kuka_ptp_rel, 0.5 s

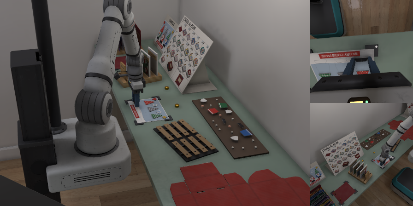R joints -60 42 109 0 29 -120, 315 441 17, 0 1 -100, 0 100 1, 39. Torso joints 481. Base. Camera -108 -1360 1035, 24 84 -48, 96 -28 0

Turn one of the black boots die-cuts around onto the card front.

PTP_REL {A1 0.00, A2 0.14, A3 0.20, A4 -0.13, A5 -0.61, A6 0.13}
GRIP(54.0)
